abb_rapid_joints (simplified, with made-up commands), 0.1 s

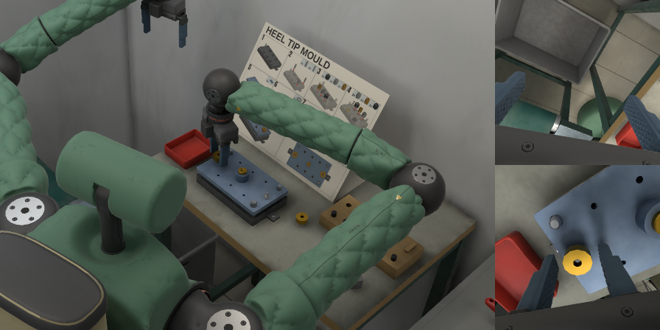R joints 97 18 -83 113 -81 96 -53, 591 128 68, 1 0 -100, -51 -86 0, 45. L joints 94 57 -68 91 92 -115 35, 797 453 190, 0 0 -100, 0 -100 0, 110. Torso joints 457. Camera -594 -631 1283, 65 37 -66, 54 -84 6
T_ROB_R: MoveAbsJ [96.6,17.9,-82.5,112.8,-81.4,96.0,-53.4], v10, fine, tool0;
T_ROB_R: g_MoveTo 45.2;
T_ROB_L: MoveAbsJ [94.0,56.8,-68.1,90.5,92.3,-114.9,34.6], v10, fine, tool0;
T_ROB_L: g_MoveTo 110.0;
Set_torso [456.8];

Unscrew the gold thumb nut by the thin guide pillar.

T_ROB_R: MoveAbsJ [97.3,17.8,-83.2,112.6,-81.0,95.5,-37.8], v30, fine, tool0;
